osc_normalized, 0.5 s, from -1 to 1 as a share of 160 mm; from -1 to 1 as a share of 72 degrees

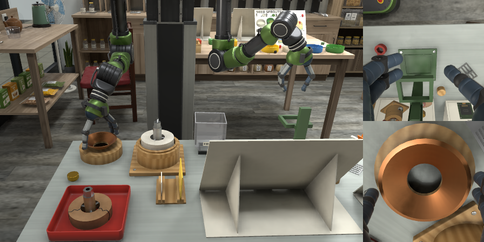R 402 -270 809, 1 0 -100, -79 61 -1, 126, tips 0 -71 146, 12 73 146, -12 74 145. L 345 453 983, 0 0 -100, 13 99 0, 55, tips 0 37 145, 12 -35 146, -12 -36 146. Base. Camera 1419 -36 1356, -90 6 -43, 6 100 1

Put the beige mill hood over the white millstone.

[0.001, -0.001, -0.028, 0.000, 0.000, 0.000, -1.00, 0.000, -0.142, -0.045, 0.000, 0.108, -0.037, 0.000, 0.102, -0.032, 0.000, 0.000, 0.000, 0.000, 0.000, 0.000, 0.12, 0.000, 0.000, 0.000, 0.000, 0.000, 0.000, 0.000, 0.000, 0.000, 0.000, 0.000, 0.000]
